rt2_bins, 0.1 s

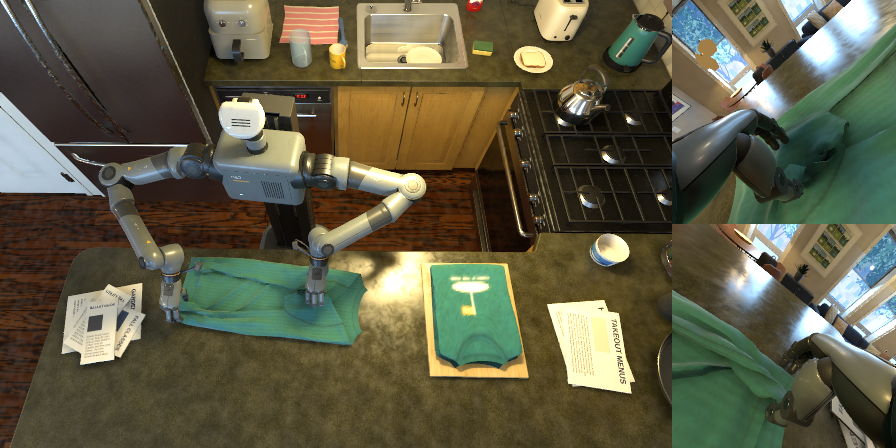R 519 -246 34, 14 0 -99, 99 -3 14, 57, tips 17 10 123, 27 84 124, 6 84 124, -13 40 66. L 409 217 48, 15 1 -99, -99 -2 -15, 57, tips 17 -10 123, 27 -83 125, 6 -84 124, -16 -84 121. Base. Camera 837 368 1459, -45 -7 -89, -12 99 -1

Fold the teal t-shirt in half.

0 128 128 131 128 128 128 103 128 128 128 128 128 128 128 128 128 128 128 128 129 128 130 127 128 128 103 128 128 128 128 128 128 128 128 128 128 128 128 128 128 128
